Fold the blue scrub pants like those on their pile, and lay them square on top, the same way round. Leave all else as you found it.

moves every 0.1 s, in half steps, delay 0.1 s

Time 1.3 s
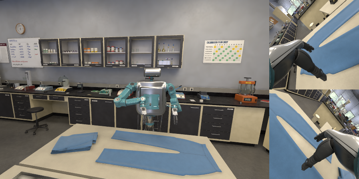C510 R530635557500600500498500400096t515488623i521606624m504606625e458597593 L610641569500600500502500600096t515512623i521394624m504394625e645631645

hold
R500506500e502516506 L500506500
R500518500e508550514 L500518500e491520502
R500534500e513580520 L500536497e486540501
R500548500e515594522 L500552497503500500500e488548501
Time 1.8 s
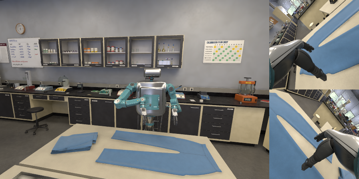C510 R530639557500600500498500400096t515488623i521606624m504606625e459606596 L610645569500600500502500600096t515512623i521394624m504394625e644635645

R499556498e517594525 L500566497504500499500e497546505
R502554499500500500500e515586522 L499562498e499544506
R500546500e514574514 L500552500503500500500e500542500
R500542500e513570510 L500548500503500500500e500542497
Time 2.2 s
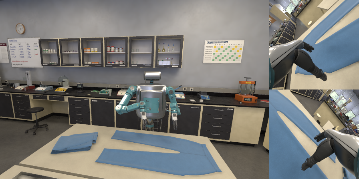C510 R530649557500600500498500400096t515488623i521606624m504606625e462620599 L610656569500600502502498600096t515512623i521394624m504394625e643642646

R500542500e516572513 L500552497503500500500e500544497
R500542500e520576515 L499554498503500500500e500544497
R500538500e522576515 L500548500503500500500e499544493
R501526502e526572510 L500534500503500500500e499542488
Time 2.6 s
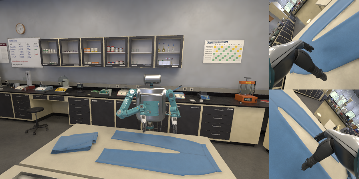C510 R530659557500600500498500400096t515488623i521606624m504606625e466640603 L610668569500600505502495600096t515512623i521394624m504394625e643653645

Re526550513
R500502500
hold
hold
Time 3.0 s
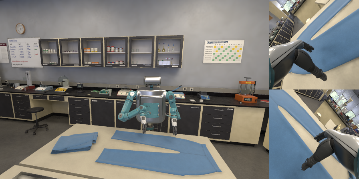C510 R530660557500600500498500400096t515488623i521606624m504606625e469646604 L610670568500600505502495600096t515512623i521394624m504394625e643657644

hold
hold
B504499495
B513497481
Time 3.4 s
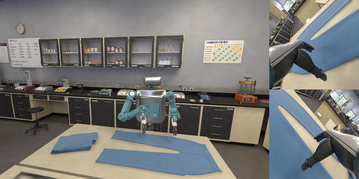C510 R529660557500600500497500400096t515488623i521606624m504606625e469646605 L610670568500600505503495600096t515512623i521394624m504394625e643657643

B525493464
B532491453
B531491454
B523494467
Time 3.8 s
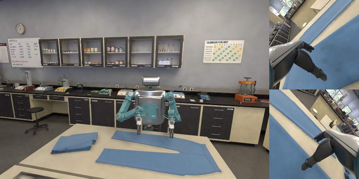C510 R513661548500600500485500401096t515488623i521606624m504606625e459646604 L594670549501600506515494599096t515512623i521394624m504394625e637657620

B510497485
L502500503
hold
hold
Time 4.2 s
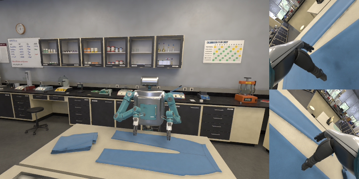C510 R509660548500600500482500402096t515488623i521606624m504606625e457646604 L591670546501600505518494598096t515512623i521394624m504394625e635657616

hold
hold
hold
R489502489t500502501i500498501m500497500 L509500485500498500500t500498501i500502501m500503500
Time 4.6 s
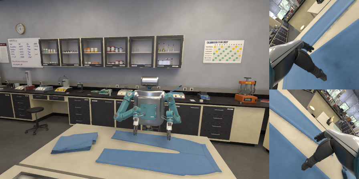C510 R509660548500600500482500402096t515488623i521606624m504606625e457646604 L591670546501600506518494598096t515512623i521394624m504394625e635657616

R476504476t500508501i500492501m500492500 L519500470500496500500t500492501i500508501m500508500
R465504469t500511501i500489501m500488500 L525500460500494500500t500489501i500511501m500512500
R464504467t500512500i500487500m500488500 L528500458497494500500t500488500i500513500m500512500
R460506463t500512500i500489500m500488500 L531502452497494500500t500488500i500511500m500512500
